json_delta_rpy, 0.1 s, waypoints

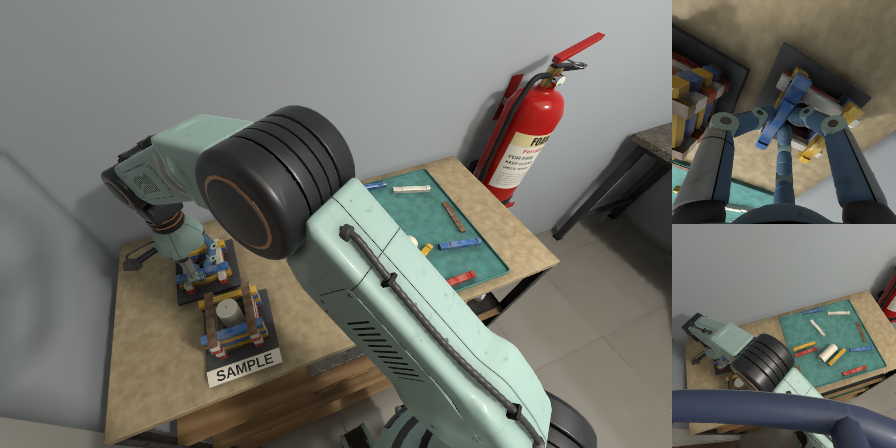R 473 335 956, -7 -3 -100, 100 -4 -7, 16, tips 0 -20 147, 11 7 146, -12 8 145. Base. Head -22 51. Camera 43 182 1533, 59 -23 -77, -37 -93 0

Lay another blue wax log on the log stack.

{"arm": {"position": {"x": 0.7, "y": -1.1, "z": -6.8}, "grip": 0.00, "thumb": {"thumb_x": 0.0, "thumb_y": 8.3, "thumb_z": -2.9}, "index": {"index_x": -1.2, "index_y": -6.5, "index_z": -2.0}, "middle": {"middle_x": 0.2, "middle_y": -4.4, "middle_z": -1.0}}, "base": {"forward": 0.1, "left": 0.2, "turn_left": 0.0}, "head": {"pan": 0.7, "tilt": -1.0}}
